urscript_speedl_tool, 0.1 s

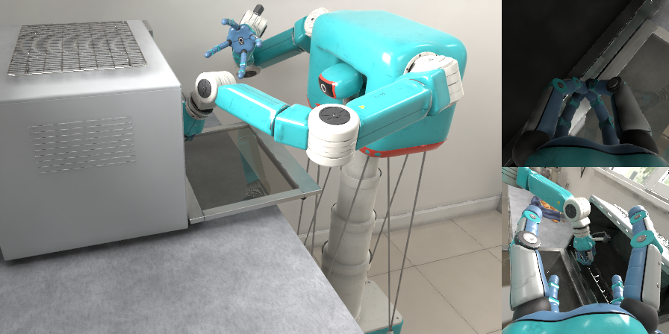R -35 338 1199, -25 7 -97, -92 29 26, 126, tips 0 -73 123, 72 0 123, 0 72 123, -72 0 123. L -183 521 1034, -55 77 32, -10 -44 89, 2, tips 0 8 121, 3 0 118, 0 -7 120, -6 0 120. Camera 672, 2 50 87, 100 -3 0

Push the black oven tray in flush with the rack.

speedl(in_tool([0.000, 0.000, 0.000, 0.00, 0.00, 0.00]), a=5) # right
rq_move(0) # right
set_thumb([0.000, 0.000, 0.000]) # right
set_index([0.000, 0.000, 0.000]) # right
set_middle([0.000, 0.000, 0.000]) # right
set_ring([0.000, 0.000, 0.000]) # right
speedl(in_tool([0.013, -0.003, 0.010, 0.00, 0.00, 0.00]), a=5) # left
rq_move(255) # left
set_thumb([0.000, 0.141, 0.074]) # left
set_index([0.192, 0.000, 0.113]) # left
set_middle([0.000, -0.191, 0.123]) # left
set_ring([-0.201, 0.000, 0.112]) # left
